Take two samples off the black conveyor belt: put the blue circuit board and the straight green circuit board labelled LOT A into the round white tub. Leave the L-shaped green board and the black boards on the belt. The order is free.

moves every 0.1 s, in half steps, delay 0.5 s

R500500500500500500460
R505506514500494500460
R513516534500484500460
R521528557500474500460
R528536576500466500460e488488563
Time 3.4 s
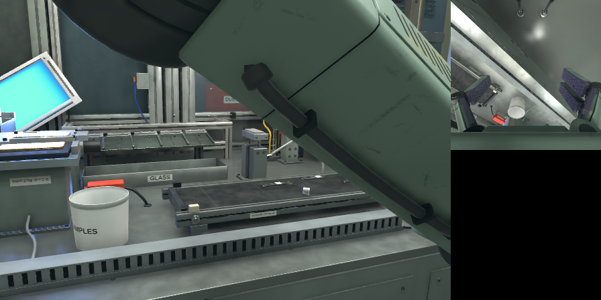C511 R516499366500600500456500410120e496482290

R531542589500460500460e473504588
R534546597500456500460e470512602
R536546596503456500460e473518605
R536544596503456500460e473532614
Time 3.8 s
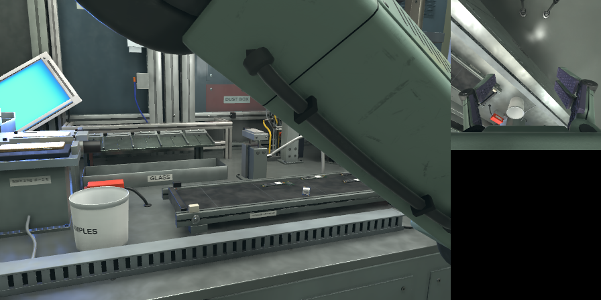C511 R518502373500600500466500406098e496479294

R535546599503456500466e483532613
R534548597501456501500e494528607
R536546596503456500500e504520601
R537546597503456500500e509524599
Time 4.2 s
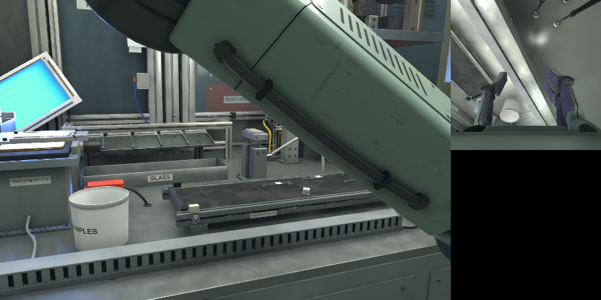C511 R525511391500600499494499400061e491480313

R537546597501456499500e517518594
R537546600501454499500e526516591
R535546599503454500500e527526593
R536546596503456500500e531528589
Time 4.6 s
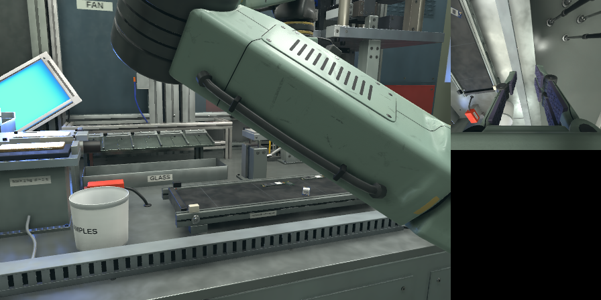C511 R532521411500600499526499403027e490486336

R534548597503456500500e539522585
R535546599501456501500
R534546597503456500500
R535546599503456500500
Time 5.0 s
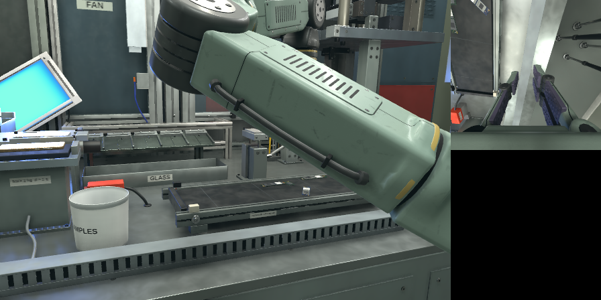C511 R539530431500600499555499416027e494490356

R534548597503454500500
R536550596503456500500
R530556587503458500500
R523560571501464501500
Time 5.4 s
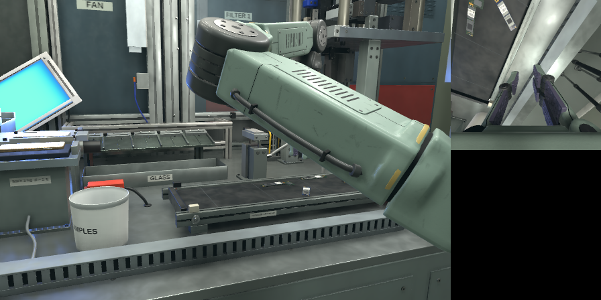C511 R547540451500600499578499437027e504494373

R517556550501474501500
R512550533
R504532516
R500516506503500500500
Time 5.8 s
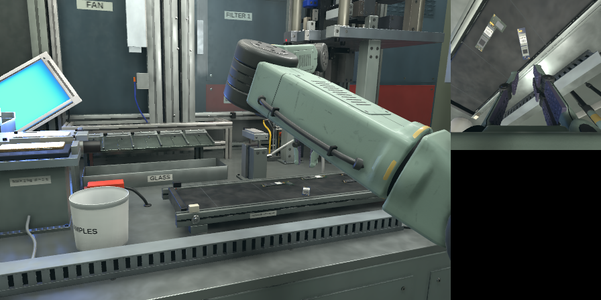C511 R554550470500600499593499463027e517499388

hold
hold
R499502501
R500516503
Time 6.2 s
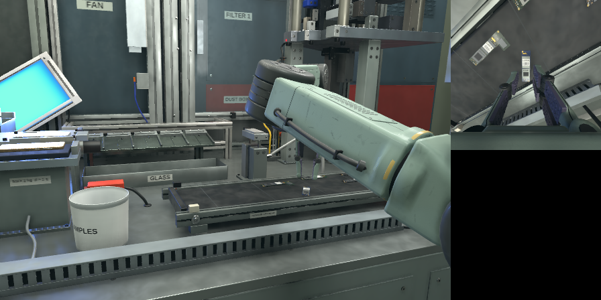C511 R556560477500600499597500474027e523505394

R501532504
R501540504
R500536503
R501530501
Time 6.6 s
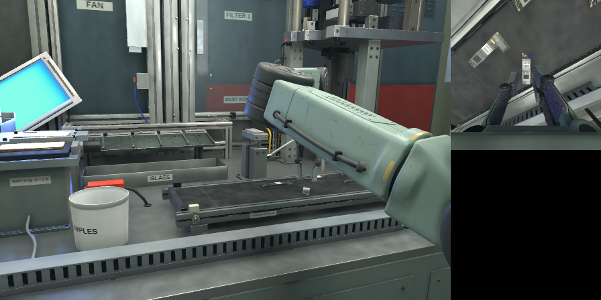C511 R556560478500600500597500474027e522505394

R501526501
R499518501
hold
hold
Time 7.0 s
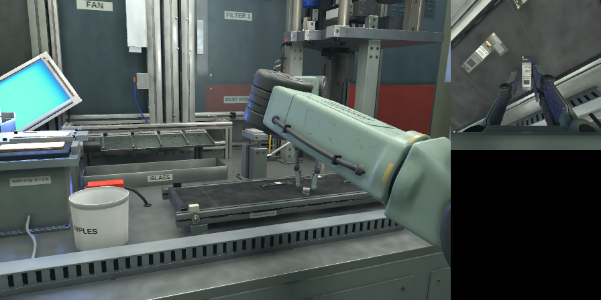C511 R556567478500600500597500474027e522508395

R499518501500502500490
R499518501500502500490
R499518501500500500490
R499518501500500500490
R500518500500500500490
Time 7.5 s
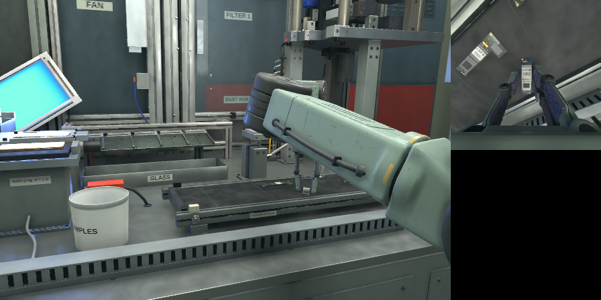C511 R557568478500600500597500474027e522509395

hold
hold
hold
R499510501
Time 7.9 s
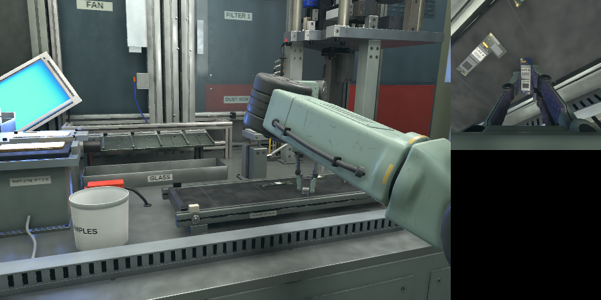C511 R557568479500600500597500474019e522509395

R499494501
R500486497500488500500
R503486492500466500500
R505494487500448500500
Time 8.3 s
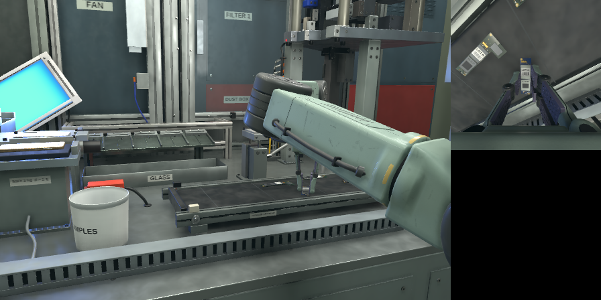C511 R557568479500600500597500474018e522509395

R505500487500442500500
R503502489499452499500
R503504494
R501506499500494500500
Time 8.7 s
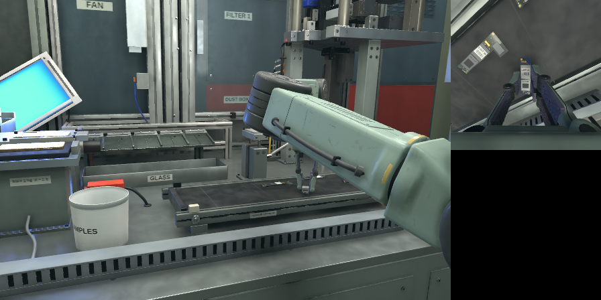C511 R557567478500600500599500484018e522508395

hold
hold
hold
R500500500500500500514
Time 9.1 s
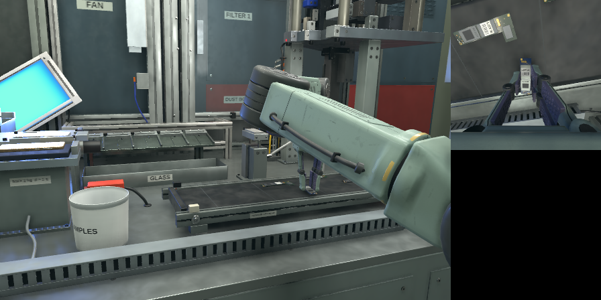C511 R558567476500600500599500515018e521506393

R500500500500500500509
hold
hold
R500502497
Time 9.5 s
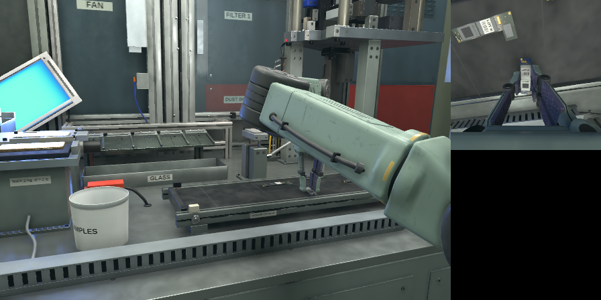C511 R558568476500600500599500515018e521507393

R502504490
R502506487
R502508493
R499508499
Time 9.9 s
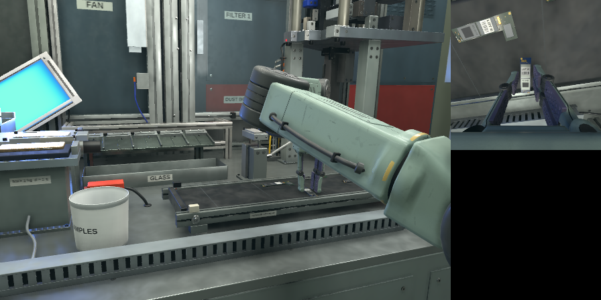C511 R558567476500600500599500516027e521507393

hold
hold
R499506501500500500490
R499506501500500500490
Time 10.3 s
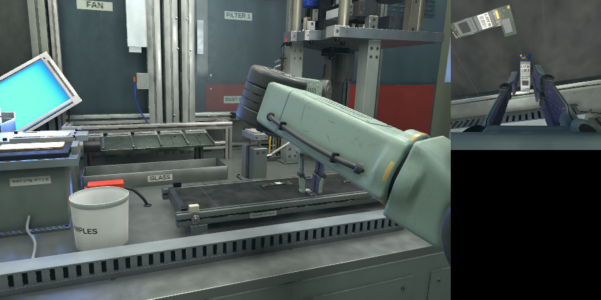C511 R558568474500600500599500515027e519506392

R499506501500500500490
R497506500500500500490
hold
hold
hold
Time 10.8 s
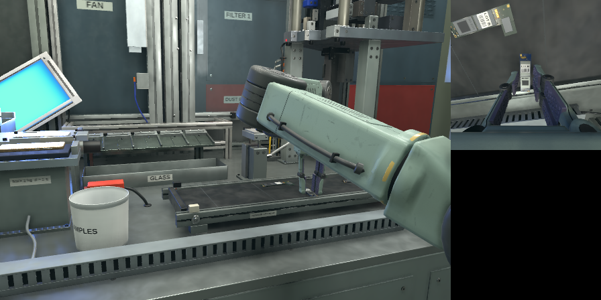C511 R558568474500600500599500515022e519507393

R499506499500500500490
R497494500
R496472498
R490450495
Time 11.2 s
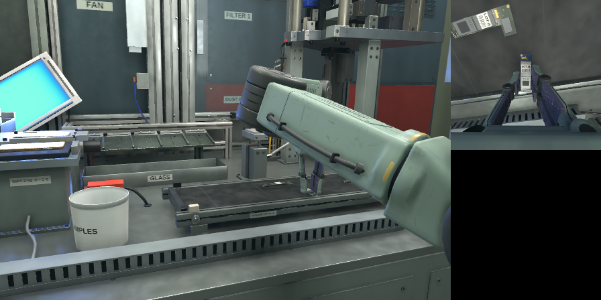C511 R558568474500600500599500515019e519507393

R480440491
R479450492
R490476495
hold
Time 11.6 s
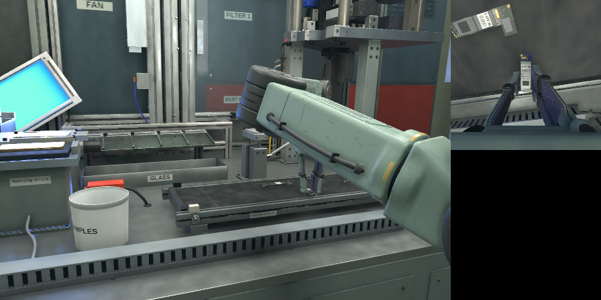C511 R558567474500600500599500515019e519506392

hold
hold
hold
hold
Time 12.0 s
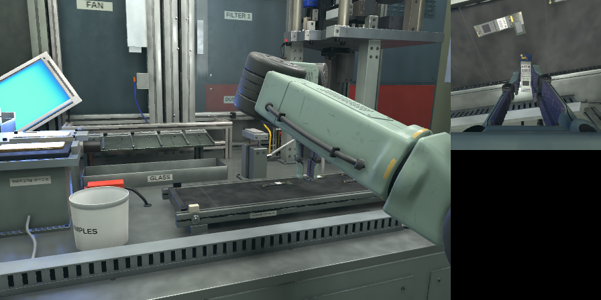C511 R554557473500600500599500515020e518501390

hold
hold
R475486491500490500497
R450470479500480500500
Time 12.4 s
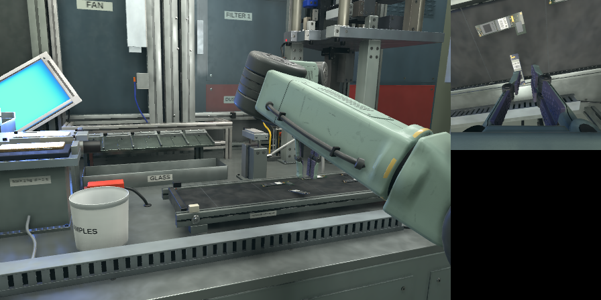C511 R555557473500600500599500515020e518501390

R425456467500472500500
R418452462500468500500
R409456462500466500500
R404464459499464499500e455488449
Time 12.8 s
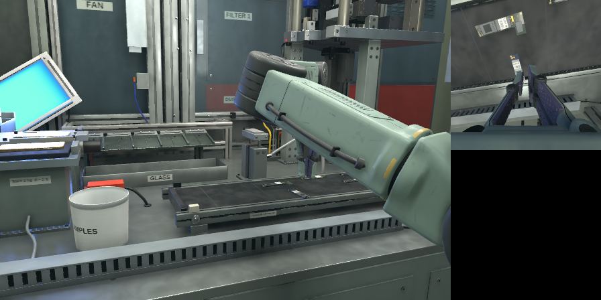C511 R553557472500600500598500517009e517501389

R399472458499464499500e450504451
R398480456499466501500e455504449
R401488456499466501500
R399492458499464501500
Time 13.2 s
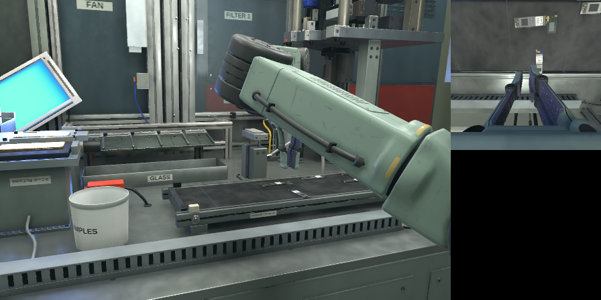C511 R537547465500600501592500538012e509495379

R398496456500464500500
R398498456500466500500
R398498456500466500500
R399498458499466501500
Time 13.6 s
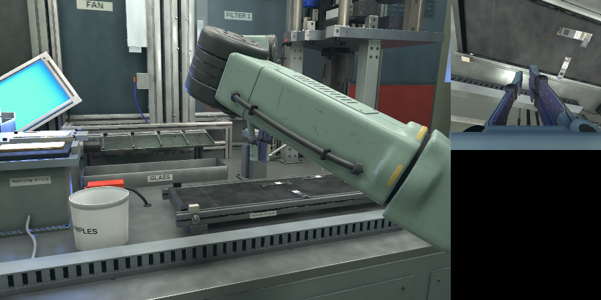C511 R516543456500600500580500560012e499495368

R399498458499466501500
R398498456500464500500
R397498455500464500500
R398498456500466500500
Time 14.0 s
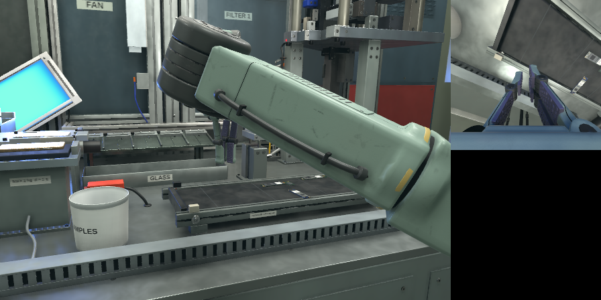C511 R495542447500600501562499578012e493494357

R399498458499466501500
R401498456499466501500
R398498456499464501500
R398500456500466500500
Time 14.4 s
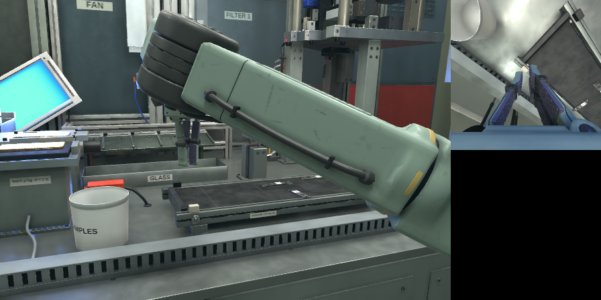C511 R474542438500600500541500591012e489495350

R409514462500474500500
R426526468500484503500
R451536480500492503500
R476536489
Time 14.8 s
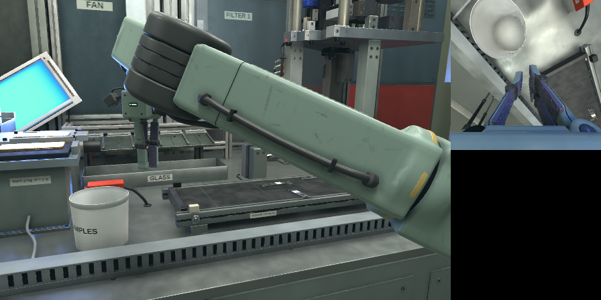C511 R453541429500600500517500599012e488496347

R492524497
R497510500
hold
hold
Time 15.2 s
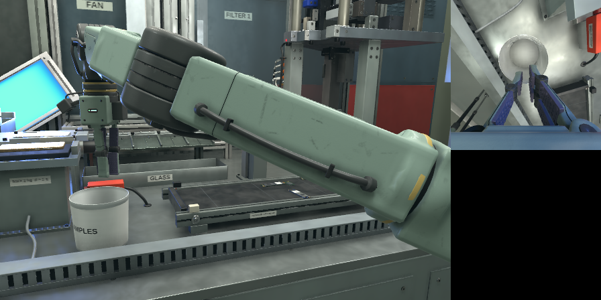C511 R438545422500600500503500600012e486500348

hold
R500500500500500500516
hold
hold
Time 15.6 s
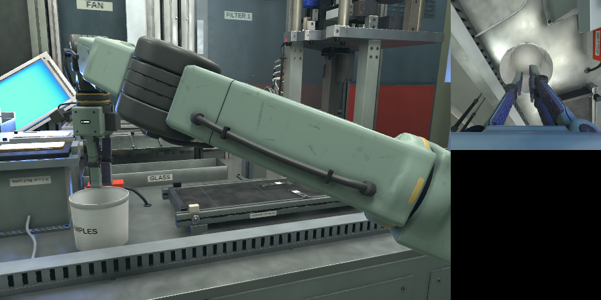C511 R437549422500600500503500600012e485502347

hold
hold
hold
R503496500
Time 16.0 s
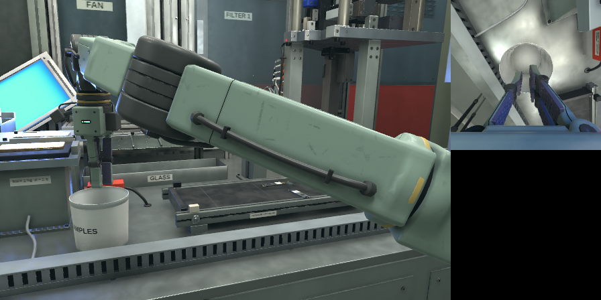C511 R437549422500600500503500600019e485501347

R515474508500502500500
R534452515500504500500
R566456529500514500500
R591478538500526500500
R606498545500534500500
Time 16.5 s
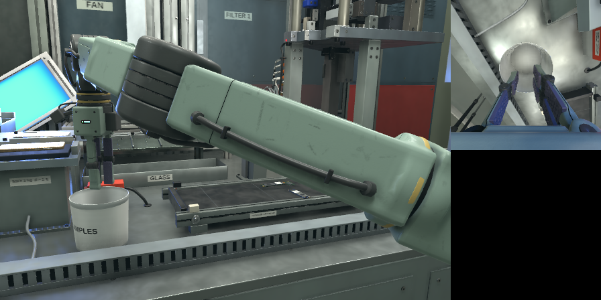C511 R437548422500600500503500600028e485501347

R609502545500534500500
R610504547499532499500
R610504547500532497500
R608508547500532497500
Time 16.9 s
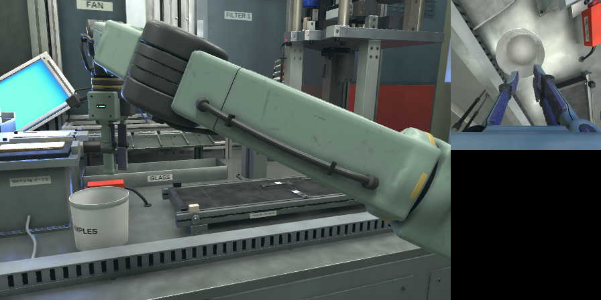C511 R449541427500600500513500599028e487497347

R609512545500534500500
R608512547500534500500
R608512547501532499500
R608514547500532497500
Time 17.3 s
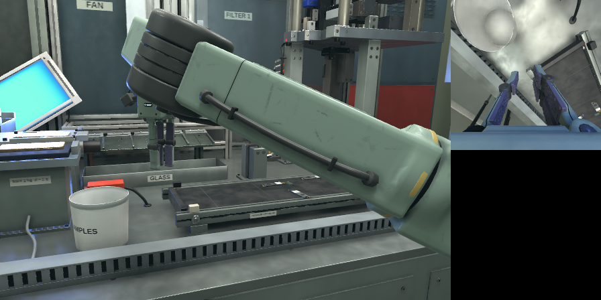C511 R471542437500600500536500593028e489495349

R610516547499534499500
R606514545500532500500
R609514545501532499500
R606514545501532499500
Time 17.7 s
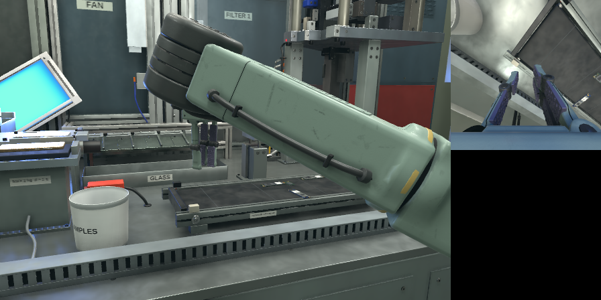C511 R493544446499600500557500582028e492495357

R608514547500534500500
R609516548500534500500
R608518547501532499500
R594530541501528499500
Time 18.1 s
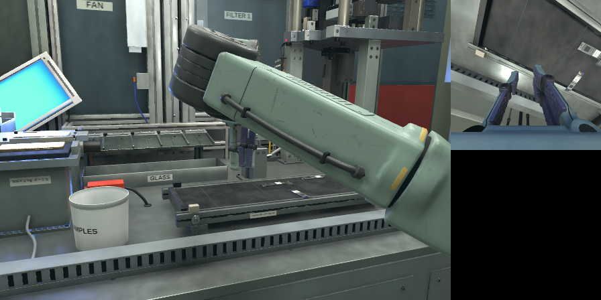C511 R516547456500600500574500567028e498496368

R581540533501524499500
R555546523500514500500
R529542514
R511526506
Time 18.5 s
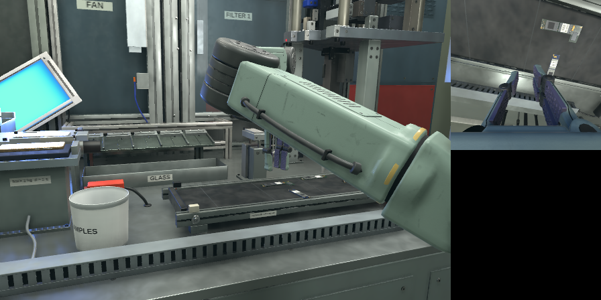C511 R538550465500600499588500548028e508499381

R504512502
hold
hold
hold
